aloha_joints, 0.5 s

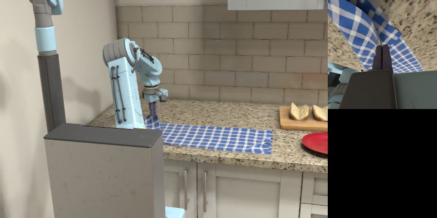R joints -34 36 -33 87 -1 73 -83, 600 125 975, 3 -2 -100, 87 -50 3, 2. Torso joints 459. Base. Camera -974 -385 1541, 91 27 -32, 27 -96 -3
[-0.597, 0.625, -0.570, 1.520, -0.014, 1.268, -1.440, 0.02, 0.459, 0.000, 0.000, 0.000]

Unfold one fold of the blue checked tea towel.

[-0.765, 0.505, -0.642, 1.555, -0.089, 1.410, -1.281, 0.00, 0.459, 0.000, 0.000, 0.000]
